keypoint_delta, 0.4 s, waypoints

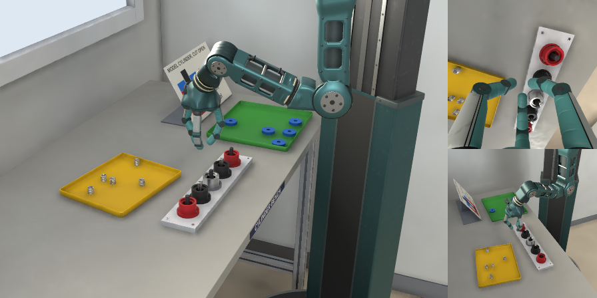R -52 660 1373, 0 100 0, 75 0 -66, 24, tips 0 -21 153, 18 10 152, -18 10 152. Base. Camera 1576, 0 45 90, 100 -1 0

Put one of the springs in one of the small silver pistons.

R354543432494500502503501499t500500500i500500500m500499500 B500500500
